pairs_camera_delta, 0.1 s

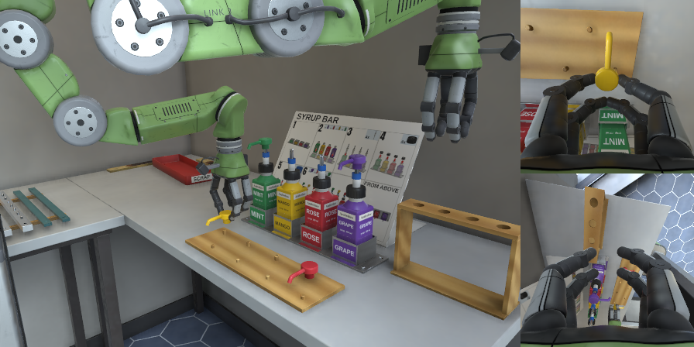R 303 -69 669, 3 96 26, -64 22 -74, 29, tips 18 -22 147, 18 22 147, -18 23 147, -18 -22 147. L -68 92 1004, 3 96 27, -65 -19 74, 26, tips 18 20 146, 18 -22 146, -18 -5 140, -18 5 140. Base. Camera 1220, -3 -96 -27

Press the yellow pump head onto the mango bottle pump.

R: position x=+0 y=+0 z=+0 rotation rx=+0.1 ry=+0.0 rz=+0.0 grip=+1 thumb thumb_x=+0 thumb_y=+0 thumb_z=+0 index index_x=+0 index_y=+0 index_z=+0 middle middle_x=+0 middle_y=-1 middle_z=+0 ring ring_x=+0 ring_y=+0 ring_z=+0 | L: position x=+22 y=-42 z=-33 rotation rx=-0.1 ry=+0.5 rz=+0.2 grip=-15 thumb thumb_x=+0 thumb_y=-27 thumb_z=-13 index index_x=+0 index_y=+38 index_z=-19 middle middle_x=+0 middle_y=+20 middle_z=-12 ring ring_x=+0 ring_y=-20 ring_z=-10 | base forward=+0 left=+0 turn_left=+0.0
